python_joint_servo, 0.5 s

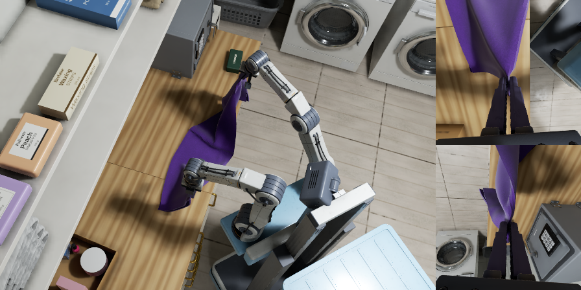R joints -15 31 47 -9 82 58, 831 -77 1158, 38 -6 -92, 64 74 21, 5. L joints 39 -10 123 -1 67 97, 480 351 1025, 0 2 -100, -70 -71 -1, 4. Torso joints 619. Camera -146 737 2822, 38 -29 -88, -48 -87 8
right.servo_j([-0.263, 0.535, 0.816, -0.161, 1.431, 1.007])
right.gripper.move(0.005)
left.servo_j([0.678, -0.183, 2.153, -0.018, 1.162, 1.695])
left.gripper.move(0.004)
torso.move(0.619)

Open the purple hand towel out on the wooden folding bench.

right.servo_j([-0.257, 0.551, 0.753, -0.186, 1.481, 0.984])
right.gripper.move(0.004)
left.servo_j([1.084, -0.240, 1.942, -0.008, 1.435, 1.284])
left.gripper.move(0.000)
